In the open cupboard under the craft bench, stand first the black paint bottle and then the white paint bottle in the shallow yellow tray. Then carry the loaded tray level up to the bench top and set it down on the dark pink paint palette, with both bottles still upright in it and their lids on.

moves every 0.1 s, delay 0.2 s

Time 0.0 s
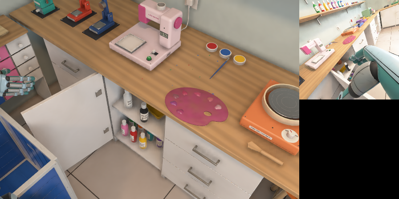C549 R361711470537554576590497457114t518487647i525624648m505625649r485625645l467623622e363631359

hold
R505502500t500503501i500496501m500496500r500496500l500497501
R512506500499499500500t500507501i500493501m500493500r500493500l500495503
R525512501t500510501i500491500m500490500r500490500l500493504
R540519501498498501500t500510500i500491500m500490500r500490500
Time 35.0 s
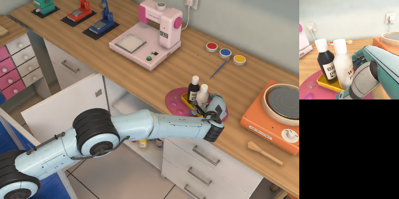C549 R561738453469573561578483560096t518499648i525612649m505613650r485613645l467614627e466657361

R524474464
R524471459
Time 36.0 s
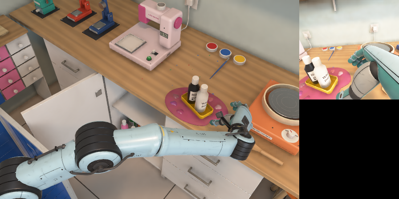C549 R575718425469573562579483559096t518499648i525612649m505613650r485613645l467614627e470652347

hold
hold
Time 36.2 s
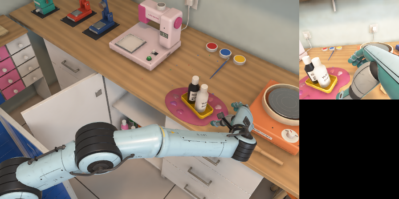C549 R576718424469573561578483560096t518499648i525612649m505613650r485613645l467614627e470652346

hold
hold
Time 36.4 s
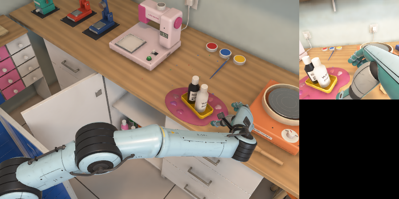C549 R576718424469573561578483560096t518499648i525612649m505613650r485613645l467614627e470652346

hold
hold
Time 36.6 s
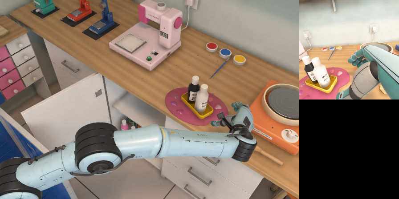C549 R576718424469573561578483560096t518499648i525612649m505613650r485613645l467614627e470652346

hold
hold
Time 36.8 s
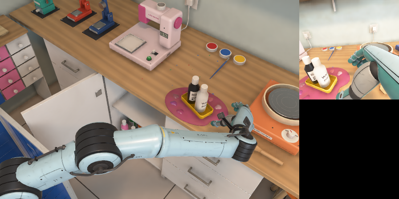C549 R576718424469573561578483560096t518499648i525612649m505613650r485613645l467614627e470652346

hold
hold
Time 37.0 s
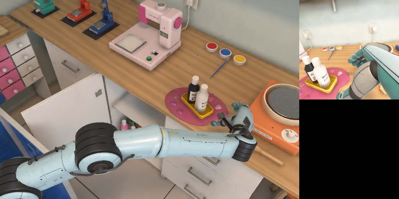C549 R576718424469573561578483560096t518499648i525612649m505613650r485613645l467614627e470652346

done
